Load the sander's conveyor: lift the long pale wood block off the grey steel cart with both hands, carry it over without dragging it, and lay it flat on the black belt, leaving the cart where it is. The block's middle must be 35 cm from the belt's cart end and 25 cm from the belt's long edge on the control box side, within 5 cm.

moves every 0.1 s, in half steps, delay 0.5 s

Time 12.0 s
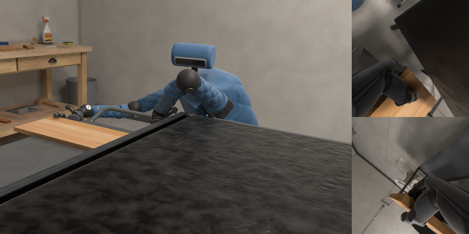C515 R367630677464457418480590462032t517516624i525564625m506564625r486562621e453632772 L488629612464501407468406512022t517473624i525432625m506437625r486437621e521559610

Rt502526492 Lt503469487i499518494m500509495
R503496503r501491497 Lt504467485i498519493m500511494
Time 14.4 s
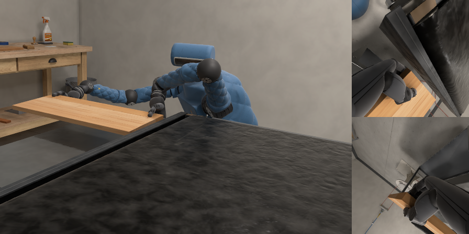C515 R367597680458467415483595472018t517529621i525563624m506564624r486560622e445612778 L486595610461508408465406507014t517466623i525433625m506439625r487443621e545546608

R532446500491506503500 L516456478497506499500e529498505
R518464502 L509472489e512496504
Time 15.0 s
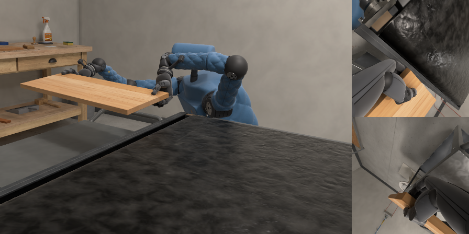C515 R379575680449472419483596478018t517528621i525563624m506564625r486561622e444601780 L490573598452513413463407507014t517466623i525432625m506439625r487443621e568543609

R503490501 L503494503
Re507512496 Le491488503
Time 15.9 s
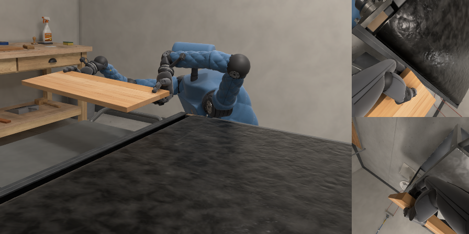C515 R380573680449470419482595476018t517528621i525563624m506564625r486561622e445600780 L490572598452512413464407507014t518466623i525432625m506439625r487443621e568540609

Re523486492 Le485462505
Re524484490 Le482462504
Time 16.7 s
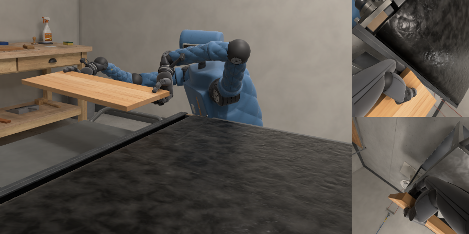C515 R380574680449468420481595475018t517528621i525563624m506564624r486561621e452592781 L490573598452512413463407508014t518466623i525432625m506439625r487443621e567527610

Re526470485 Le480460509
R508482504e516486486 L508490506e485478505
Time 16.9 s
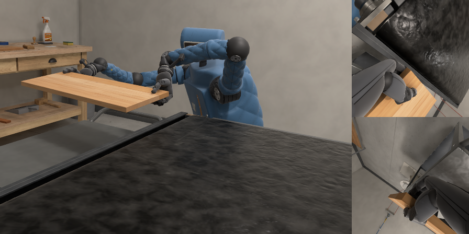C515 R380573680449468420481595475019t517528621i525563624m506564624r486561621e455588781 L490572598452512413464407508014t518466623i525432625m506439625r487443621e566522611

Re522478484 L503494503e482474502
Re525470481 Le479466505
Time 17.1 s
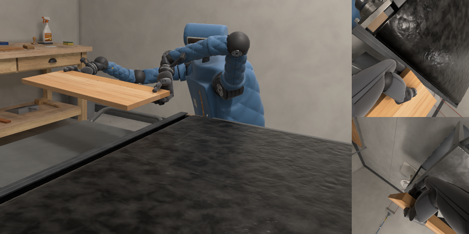C515 R380574680449468420481595475018t517528621i525563624m506564624r486561621e456587781 L491573598452512413464407508014t518466623i525432625m506439625r487443621e565520611

R508486504e521480482 L506490504e481474506
R506492504t502519495r501489495e514494487 Le483486506
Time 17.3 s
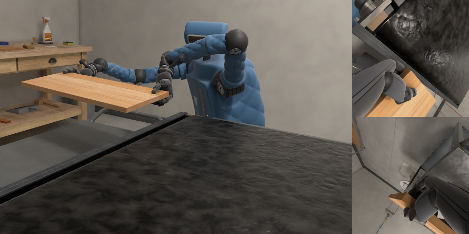C515 R379573680449469420481595475019t517528621i525563624m506564624r486561621e458584780 L490572598452512413464407508014t518466623i525432625m506439625r487443621e564516612

Re509500489
R505486502 L503490501
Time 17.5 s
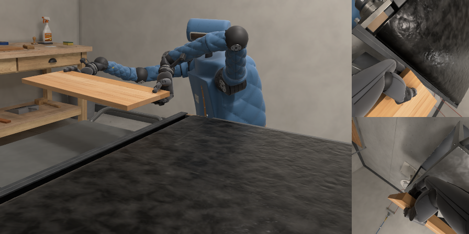C515 R380574680449469420482595475019t517528621i525563624m506564624r486561621e460581780 L490573598452512413463407507014t518466623i525432625m506439625r487443621e563514612

hold
Lt502473488i498522492m500514493
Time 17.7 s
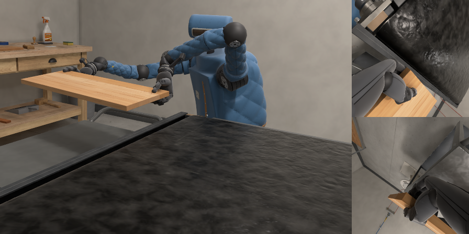C515 R380573680449468420481595474019t517528621i525563624m506564624r486561621e463578779 L490572598452512413464407508014t518466623i525432625m506439625r487443621e561511612

hold
hold
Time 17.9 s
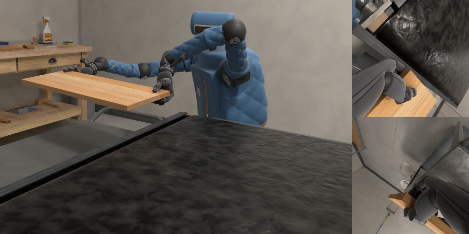C515 R380574680449469420481595475019t517528621i525563624m506564624r486561621e463577778 L490573598452512413463407507014t518466623i525432625m506439625r487443621e561510612

R531480492494502502500 L526486485501502497500
R561474479496502501500 L552480465505502496500
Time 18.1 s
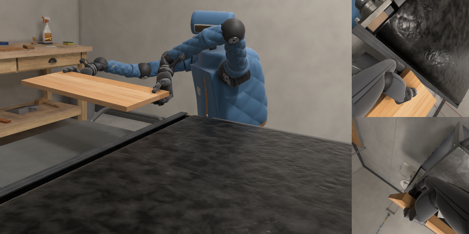C515 R380574680449468420481595475019t517528621i525563624m506564624r486561621e463577778 L490573598452512413463407507014t518466623i525432625m506439625r487443621e561510612

R584470463496502501500 L575478447505502496500
R591474456494504502500 L580478439501504496500
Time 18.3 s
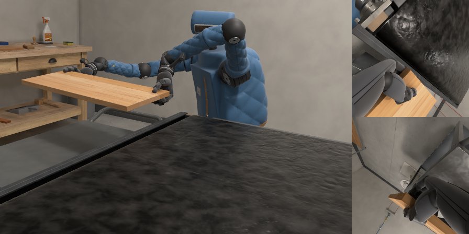C515 R380573680449469420481595475019t517528621i525563624m506564624r486561621e463577778 L490572598452512413463407507014t518466623i525432625m506439625r487443621e561510612

R579482460492504503500 L570484446501504496500
R562486470492502503500 L556488460
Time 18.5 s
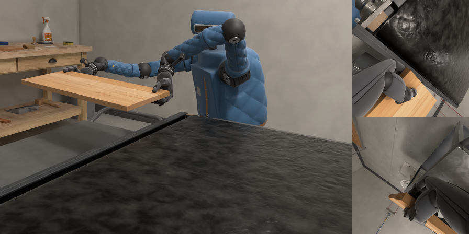C515 R382573679448470420482595476019t517528622i525563624m506564624r486561621e463577779 L492572596451513414463407507014t518466623i525432625m506439625r487443621e564510611

R554486477492502503500 L550486466499502498500
R553486476492502503500e504496482 L548486467499502498500
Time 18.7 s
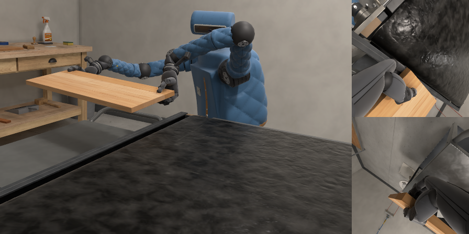C515 R390571675447472420482596478019t517528622i525563624m506564624r486561621e463578779 L499570591451516415462408505014t517466623i525432625m506439625r487443621e576514607

R553486476492502503500 L546488467499502498500e548524505
R551488476492502503500e504494482 L545488470499502496500e548480522
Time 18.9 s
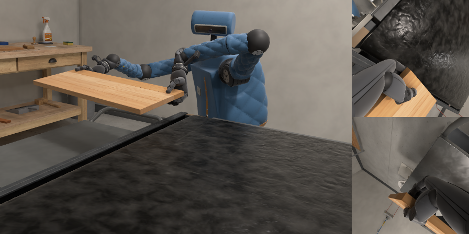C515 R400570670445473421483596479019t517528622i525563624m506564624r486561621e464580777 L507570584449518416461408504014t518466623i525432625m506439625r487443621e588522603

R551492476e502490480 L547488469499502496500e547460533
R562486470492500503500e502480476 L555488462501502497500e552464539
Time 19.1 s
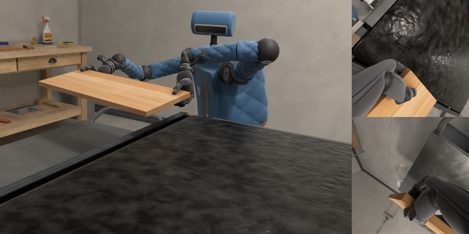C515 R405570667444474421483597480019t517528622i525563624m506564624r486561621e465581775 L512569580448519416461408504014t518466623i525432625m506439625r487443621e595529601

R580490462496502499500e504476463 L569490449503504497500e564478544
R594490453496504499500e509470452 L582492438502504495500e567484547
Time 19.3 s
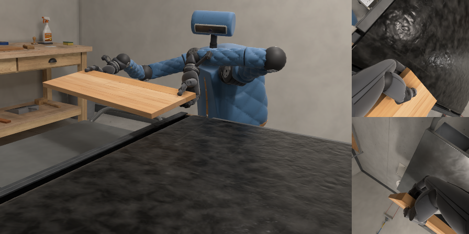C515 R411569664443475422484597481019t517528622i525563624m506564624r486561621e465579774 L516569576447519417460408504014t518466623i525432625m506439625r487443621e602533601

R599488449496504499500e515466444 L586492437502504495500
R598488452496504499500e518456441 L584492437504504494500
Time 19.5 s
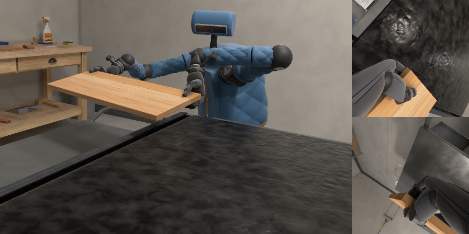C515 R416569662442476422484597482019t517528622i525563624m506564624r486561621e465577773 L521569572447520418459409504014t518466623i525432625m506439625r487443621e608528605

R598490452496504499500e522442440 L582490438504506494500
R594490453497504499500m500486493r501490495e530434435 L580490439504506492500t501473489m500515493
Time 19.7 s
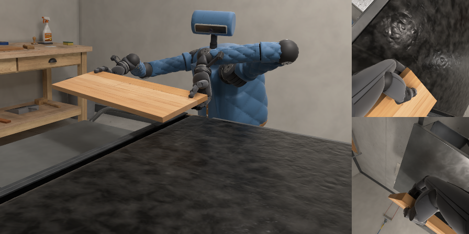C515 R425569657441478422486598484019t517528622i525563624m506564624r486561621e465574769 L528569566446522419458409503014t518466623i525432625m506439625r487443621e616525611

R591488456497504499500e539432436 L577490442504506492500
R584494463499504496500e543448441 L569496447506504492500
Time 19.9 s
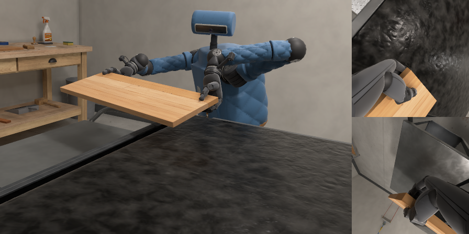C515 R436569651439481423487598486019t517528622i525563624m506564624r486561621e467569763 L537569559445524420457410502014t518466623i525432625m506439625r487443621e623523617

R571506467501502496500 L558506455507504489500
R552514474501502496500r501491496 L544514468507504489500
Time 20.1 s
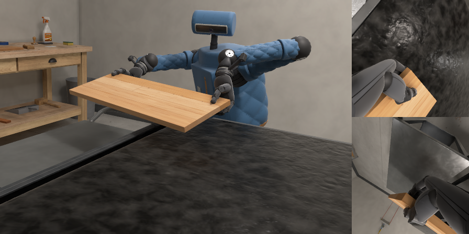C515 R446569646437483424488599488019t517528622i525563624m506564624r486561621e469561757 L546569551444527422456410501014t518466623i525432625m506439625r487443621e628523622

R533512485501500496500 L528514482508502491500
R519506494499498498500 L518508492506500492500
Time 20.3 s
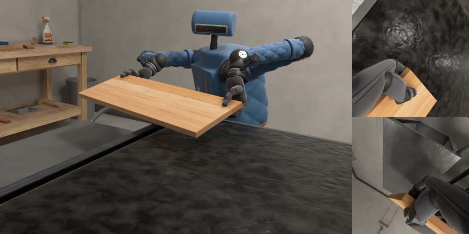C515 R457569640436487425490599491019t517528622i525563624m506564624r486561620e473553749 L555569544443530424453411500014t518466623i525432625m506439625r487443621e631523625

R509504497497500499500 L512504498504500492500
R506500498 L509500501502500493500
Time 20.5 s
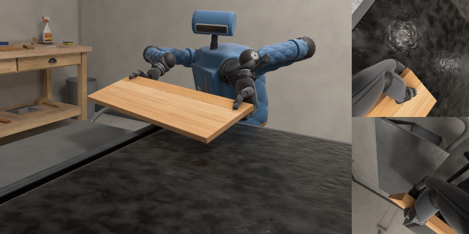C515 R465571636434491425494600494019t517528622i525563624m506564624r486561620e478550743 L562571538443535425450413497014t518466623i525432625m506439625r487443621e632523625

R504496501
hold
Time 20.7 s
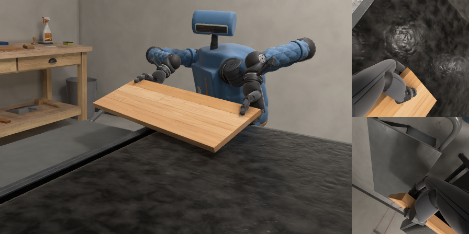C515 R469574634434496425497600498019t517528622i525563624m506564624r486561620e481551740 L565574535444539427448415495014t518466623i525432625m506439625r487443621e631524624

hold
R501492502494498502500
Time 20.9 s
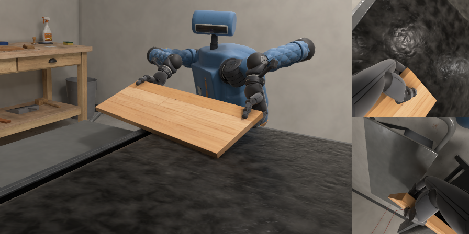C515 R470575633434499425500600500018t517529621i525563624m506564624r486561620e482551739 L566575535445542428446416493014t518466623i525432625m506439625r487443621e631524623

hold
hold
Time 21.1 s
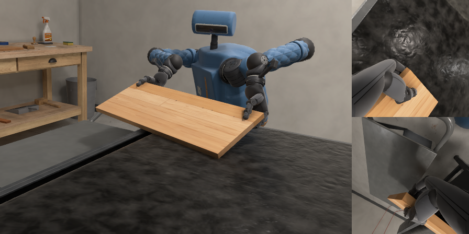C515 R470576633433499425499600499018t517529622i525563624m506563624r486561620e482552738 L567576535445543428445417492014t518466623i525432625m506439625r487443621e630524623

R503490503495500504500
L501498502t500478491i499518494m500512494
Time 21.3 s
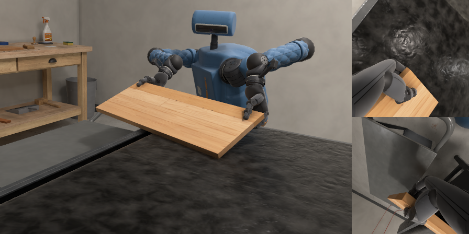C515 R470576633434499425499600499018t517529622i525563624m506563624r486561620e482552738 L567576535445543428445417492014t518466623i525432625m506439625r487443621e630524623

L501492502t500491497i500507498m500505498
L499484504t500501500i500499500m500499500
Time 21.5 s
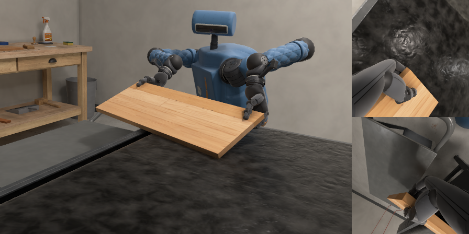C515 R470576633434499425500600499018t517529622i525563624m506563624r486561620e482552739 L567576535445543428445417492014t518466623i525432625m506439625r487443621e630524623

Rt503518495i498479491r501493497 L495480510500500500500m500499500r500498500
R501488502494500500500 L488478519t500503500i500500499m500500499r500497500
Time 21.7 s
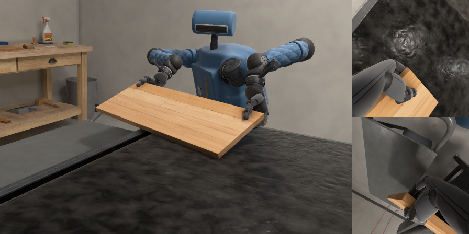C515 R470576633434499425499600499018t517529622i525563624m506563624r486561620e482552739 L567576535445543428445417492014t518466623i525432625m506439625r487443621e630524623

R501484504496500499500e502490495 L475482532498502505500t500503500i500501499m500500499r500497500
R501482504494500500500e503480497 L465490539496504512500t500507500i500499499m500497498r500495500
